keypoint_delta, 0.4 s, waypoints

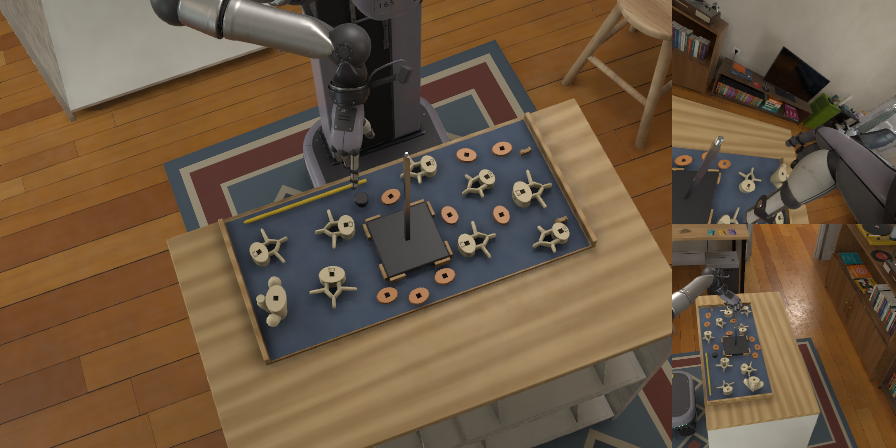R -55 1329 753, 16 99 -4, -29 1 -96, 61, tips 13 -11 103, 13 89 104, 5 37 62, -9 34 55. Base. Camera 2475, -7 90 43, 100 7 0

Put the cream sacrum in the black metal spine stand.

R415583475548493442469493481t500500500i501500500m500500500r500500500 B500500500
